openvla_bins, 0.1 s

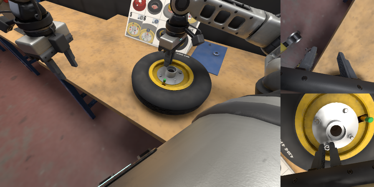R 114 -127 475, 0 59 81, -64 62 -45, 12. L -234 -78 374, 0 59 81, 30 -77 56, 50. Base. Head -32 54. Camera 408, 0 -59 -81

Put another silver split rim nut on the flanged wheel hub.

128 129 130 128 128 128 1 128 128 128 128 128 128 117 128 128 128 128 128
